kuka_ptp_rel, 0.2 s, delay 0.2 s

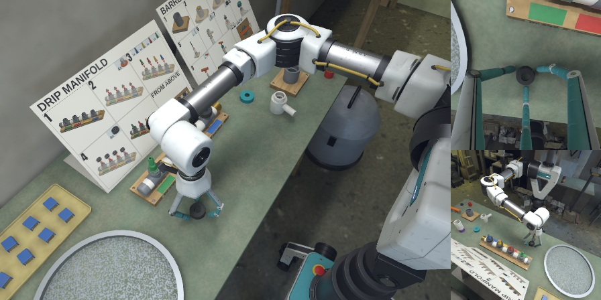R joints 92 9 -95 87 -93 84 9, 475 123 15, 0 0 -100, -36 -93 0, 55, tips 0 -34 199, 30 17 200, -29 17 200. Torso joints 279. Base. Camera 223 403 827, 29 -49 -82, -85 -52 1

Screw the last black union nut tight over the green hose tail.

PTP_REL {A1 0.00, A2 0.00, A3 -0.01, A4 -0.03, A5 0.01, A6 -0.01, A7 -1.58}
GRIP(45.0)
SET_thumb({thumb_x 0.0, thumb_y 3.0, thumb_z 0.2})
SET_index({index_x -1.9, index_y -1.5, index_z 0.0})
SET_middle({middle_x 2.6, middle_y -1.5, middle_z 0.0})
